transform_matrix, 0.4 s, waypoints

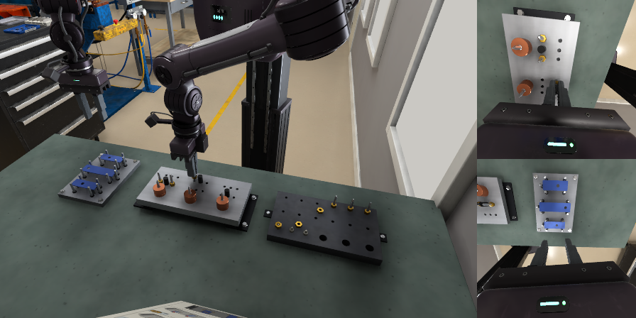R 403 -284 183, 0 0 -100, 34 -94 0, 34. L 369 3 75, 0 0 -100, -97 -23 0, 5. Base. Camera 824 395 571, -69 -38 -61, -49 87 0
right matrix: 0.941 0.340 -0.002 0.403 0.340 -0.941 0.001 -0.284 -0.001 -0.001 -1.000 0.183; gripper: 0.034
left matrix: 0.233 -0.973 0.001 0.369 -0.973 -0.233 -0.003 0.003 0.003 0.000 -1.000 0.075; gripper: 0.005
base: 0.000 0.000 0.000

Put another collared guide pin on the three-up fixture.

right matrix: 0.941 0.340 -0.002 0.403 0.340 -0.941 -0.001 -0.284 -0.002 0.000 -1.000 0.183
left matrix: 0.233 -0.973 0.001 0.369 -0.973 -0.233 -0.001 0.004 0.002 -0.001 -1.000 0.068; gripper: 0.000
